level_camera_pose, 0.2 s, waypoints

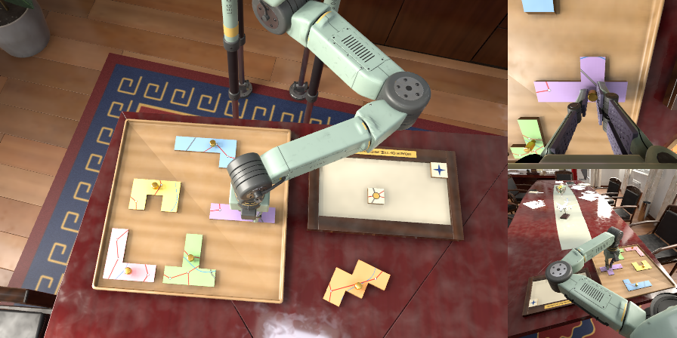R -8 1014 282, 0 100 0, 100 0 -7, 14. Base. Camera 1050, 0 93 36, 100 0 0
R498754320500600500600500493014 B500500500

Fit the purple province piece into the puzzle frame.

R498751320500600500600500493008
